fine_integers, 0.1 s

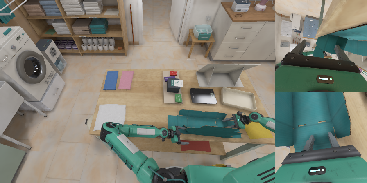R 528 -299 898, 4 65 -76, 100 -6 0, 50. L 404 40 935, 8 -90 -43, 100 9 0, 100. Base. Camera 53 326 1988, 58 8 -81, 7 -100 -5
52836,-29914,89808,-18718,-17636,-6928,5021,40412,4015,93494,14440,15801,-9152,9978,0,0,0

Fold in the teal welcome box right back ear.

52730,-29848,88818,-18782,-17693,-6828,5028,41492,3091,93718,14914,15495,-9463,10002,-2,-3,1
